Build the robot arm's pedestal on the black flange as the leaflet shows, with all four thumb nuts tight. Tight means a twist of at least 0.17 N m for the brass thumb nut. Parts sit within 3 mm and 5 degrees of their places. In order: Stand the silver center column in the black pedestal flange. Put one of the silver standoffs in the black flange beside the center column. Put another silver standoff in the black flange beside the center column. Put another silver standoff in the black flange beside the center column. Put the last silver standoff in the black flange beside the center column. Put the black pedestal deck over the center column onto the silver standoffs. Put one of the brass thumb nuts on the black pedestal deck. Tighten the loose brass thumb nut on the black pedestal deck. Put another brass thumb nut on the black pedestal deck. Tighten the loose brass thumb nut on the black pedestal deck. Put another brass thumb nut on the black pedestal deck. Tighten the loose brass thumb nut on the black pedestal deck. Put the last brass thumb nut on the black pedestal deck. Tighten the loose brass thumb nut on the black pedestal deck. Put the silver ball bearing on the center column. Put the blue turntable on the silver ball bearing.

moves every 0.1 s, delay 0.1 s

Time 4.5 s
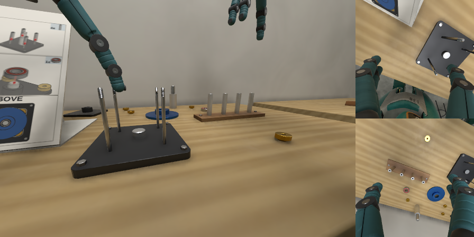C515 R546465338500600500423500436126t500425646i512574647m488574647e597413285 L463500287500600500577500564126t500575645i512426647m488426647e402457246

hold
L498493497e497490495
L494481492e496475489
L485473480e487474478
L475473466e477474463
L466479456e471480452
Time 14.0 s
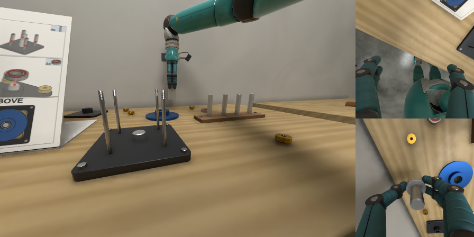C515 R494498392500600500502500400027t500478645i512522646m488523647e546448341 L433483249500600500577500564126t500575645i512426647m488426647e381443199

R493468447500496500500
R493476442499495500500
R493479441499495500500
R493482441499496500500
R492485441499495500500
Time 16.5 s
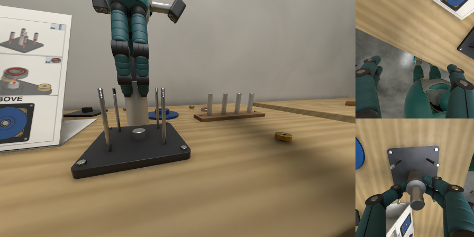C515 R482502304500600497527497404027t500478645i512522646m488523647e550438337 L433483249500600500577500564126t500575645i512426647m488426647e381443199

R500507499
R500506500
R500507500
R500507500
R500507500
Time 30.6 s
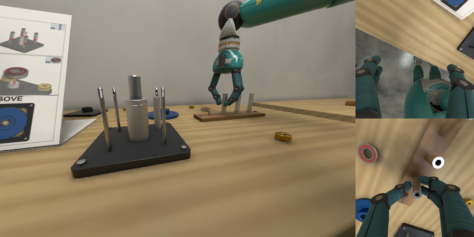C515 R538513352500600500572500430011t500486645i512515646m488514647e604447316 L433483249500600500577500564126t500575645i512426647m488426647e381443199

Rt500505500i500496500m500495500
Rt500500499i500495500m500500499
Rt500504498i500498499m500497498
Rt500509496i500495498m500494497
Rt500511495i500494497m500492497
Rt500508497i500495498m500494498
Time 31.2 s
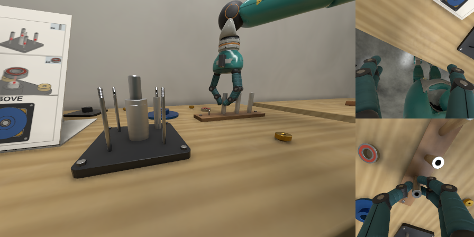C515 R539513352500600500572500430006t500489645i512513647m488511646e604447316 L433483249500600500577500564126t500575645i512426647m488426647e381443199

R500498500m500494498
R500490500
R499480500500499500500i500494498
R497472498500494500500
R491468494500487500500
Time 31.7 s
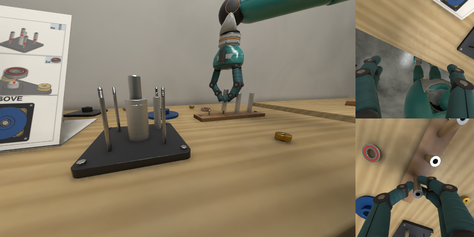C515 R538508352500600500572500431005t500490645i512512646m488511646e604447316 L433483249500600500577500564126t500575645i512426647m488426647e381443199

R477468486500480499500
R463470477499473499500
R455474472499468498500t500508497
R451478470500465498500t500508496i500493497m500493498e459489526
R449483469500463499500e454485523
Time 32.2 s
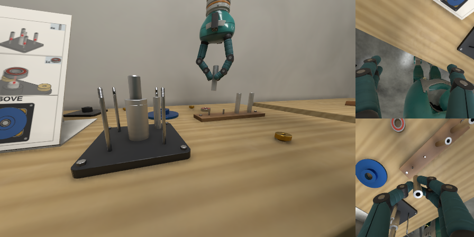C515 R524492342502600500594498466005t500490645i512512646m488511646e594445324 L433483249500600500577500564126t500575645i512426647m488426647e381443199

R448485468499462499500t500509496e449486521
R448489468499461498500t500507497i500495498m500494498e445489519
R448490468500461499500e443488514
R449492469501463499500e443489509
R449495469500464499500i500494497e441492505
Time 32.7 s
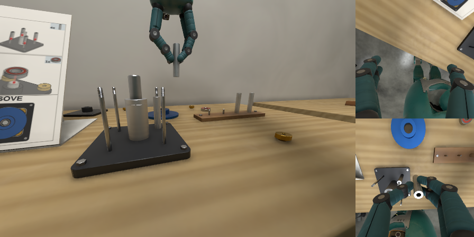C515 R495484325505600502592495538004t500490645i512512646m488511647e566438335 L433482249500600500577500564126t500575645i512426647m488426647e381443199

R451499469500467500500
R455502471501470500500
R469508480501476500500t500508496i500493497m500493497
R483511489500483500500t500509496m500492497
R494507496500492501500i500492497
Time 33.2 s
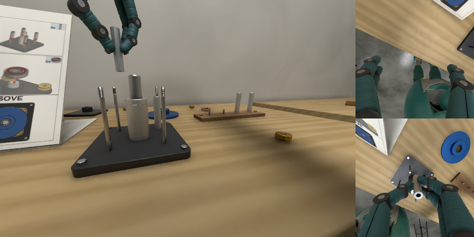C515 R471484310504600506555492583004t500490645i512512646m488510646e537436336 L433482249500600500577500564126t500575645i512426647m488426647e381443200

R499503499
hold
hold
R500503500498500499500
R500507500496500498500
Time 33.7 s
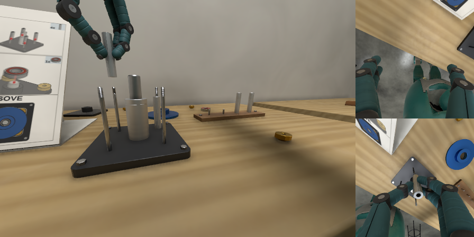C515 R469486309503600507549493587004t500490645i512512646m488510646e535437336 L433482249500600500577500564126t500575645i512426647m488426647e381443199

R499509500
R499508500
R500507500
R501507500
R500507500
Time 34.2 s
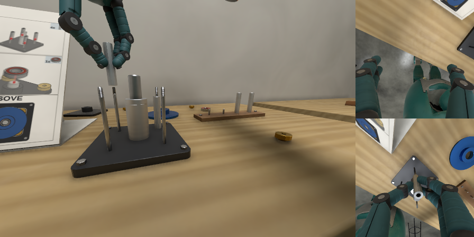C515 R469490309505600503549495587004t500490645i512512646m488510646e534440337 L433482249500600500577500564126t500575645i512426647m488426647e381443199

R500506500
hold
hold
hold
R500512500e501502501
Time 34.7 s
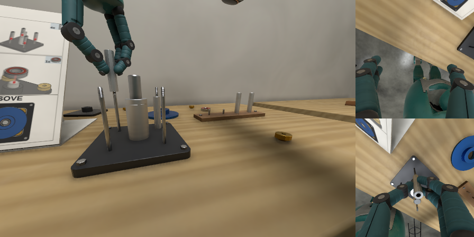C515 R469493309505600503549495587004t500490645i512512646m488510646e534441337 L433482249500600500577500564126t500575645i512426647m488426647e381443199

R500524500
R500528500
R500528500
R500528500
R500526500
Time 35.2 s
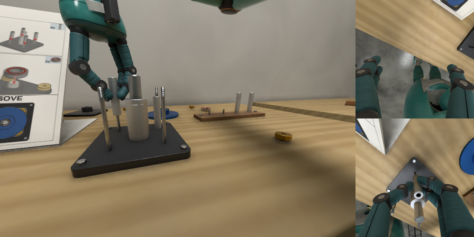C515 R469506309505600503549495587004t500490645i512512646m488510646e534445339 L433482249500600500577500564126t500575645i512426647m488426647e381443199

R499519500
R500512500
R500506500
hold
hold
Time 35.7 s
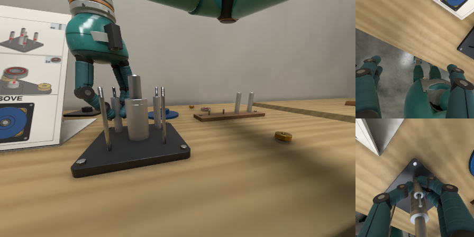C515 R469513309505600503549495587004t500490645i512512646m488510646e533450340 L433482249500600500577500564126t500575645i512426647m488426647e381443199

R500500500t500505498i500496498m500496498
Rt500499500i500499500m500499500
R500498500t500498500i500502500m500502500
R500496500t500497500i500503500m500503500
R499489500t500497500i500504500m500504500
R500480500t500491500i500509500m500509500e501489498
R500468500t500490501i500510501m500512500e502483495
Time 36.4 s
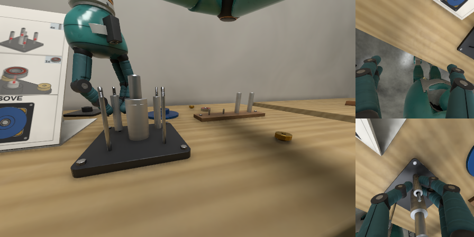C515 R469510309505600503549495587011t500486645i512516646m488514647e533449340 L433482249500600500577500564126t500575645i512426647m488426647e381443199

R501461500500499500500i500506501m500510500e504479494
R504466502499497500500t500495500m500505500
R510474506499495500500m500501500
R525483514500492500500
R539488522500490500500
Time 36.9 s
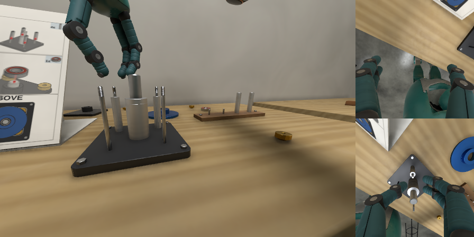C515 R472492311504600502544496590030t500476645i512523647m488524647e537441338 L433482249500600500577500564126t500575645i512426647m488426647e381443200

R547493526499489500500
R550497527499488500500
R551499527500487501500e561505491
R551501527500487501500e561504485
R550503527499486500500e556504481
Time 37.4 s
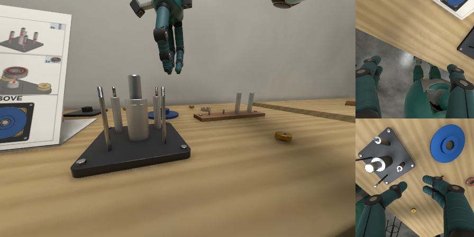C515 R499490325502600503523497597030t500476645i512523647m488523647e567443336 L433482249500600500577500564126t500575645i512426647m488426647e381443199

R550505527499486499500
R550505527500486500500
R550506527499486500500
R550506527499486500500
R549506527500487500500
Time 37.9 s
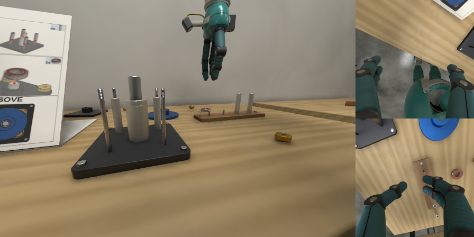C515 R527493340501600501497499600030t500476645i512523647m488523647e596446323 L433483249500600500577500564126t500575645i512426647m488426647e381444199

R548507527500488500500e527503473
R547508526499489500500
R538507521499490500500
R527505515500491500500
R514503508
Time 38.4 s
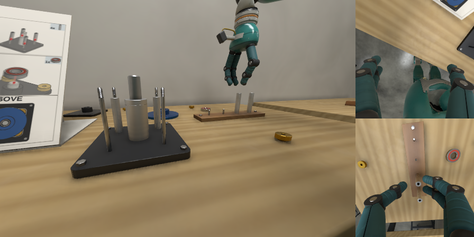C515 R550497352499600499476500597030t500476645i512523647m488523647e609446308 L433482249500600500577500564126t500575645i512426647m488426647e381443199

R504501502501498499500
R500500500
hold
R500502500
R499513500
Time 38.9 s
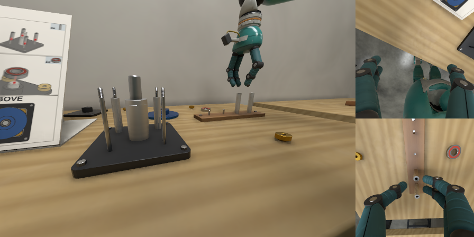C515 R553497354500600500473500596030t500476645i512523647m488523647e611446307 L433483249500600500577500564126t500575645i512426647m488426647e381443199

R499525500
R500529500
R500526500
R500520500
R500515500
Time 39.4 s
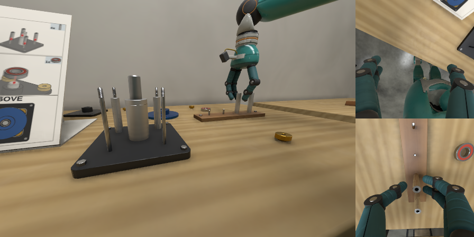C515 R552510354500600500473500596030t500476645i512523647m488523647e610446307 L433483249500600500577500564126t500575645i512426647m488426647e381443199

R500508500
hold
R500500500
hold
Rt500504500i500495500m500496500
Rm500495500
R501500500t500504500i500494500m500495500
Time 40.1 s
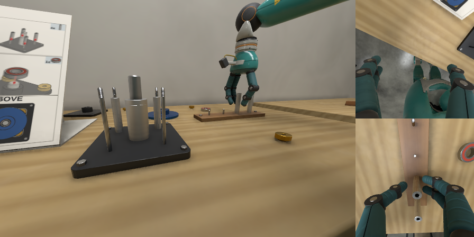C515 R552513354500600500473500596027t500478645i512521647m488522647e610446307 L433483249500600500577500564126t500575645i512426647m488426647e381443199

Rt500504500i500494500m500495500
Rt500504500i500494500m500495500
Rt500504500i500494500m500495500
Rt500504500i500494500m500495500
Rt500504500i500494500m500495500
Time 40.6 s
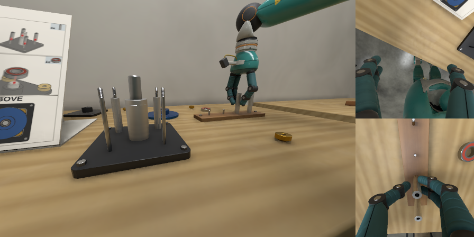C515 R553513354500600500473500596013t500484645i512513647m488515647e610446307 L433483249500600500577500564126t500575645i512426647m488426647e381443199

Rt500504500i500494499m500495500
Rt500504500i500497499m500495500
Rt500501499m500498499
Rt500506498i500495498m500496498
Rt500510495i500491496m500493496
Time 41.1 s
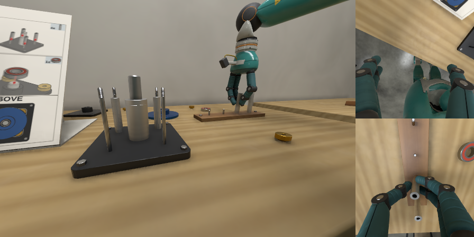C515 R553513354500600500473500596007t500486646i512510647m488511647e610446307 L433483249500600500577500564126t500575645i512426647m488426647e381443199

Rt500508496i500493497m500494497
Rt500507497i500494498m500493498
Rm500493498
hold
hold
